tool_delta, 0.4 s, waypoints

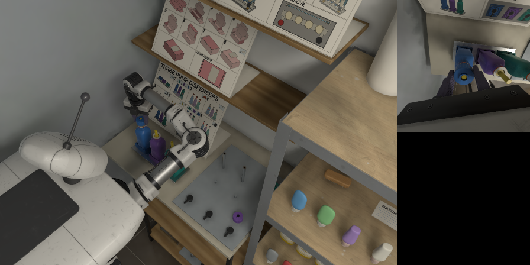R -260 1219 1060, 0 100 -1, 93 -1 -37, 42. Base. Camera 1423, 0 78 63, 100 1 0

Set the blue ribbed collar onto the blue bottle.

R500500523501500501494 B500500500
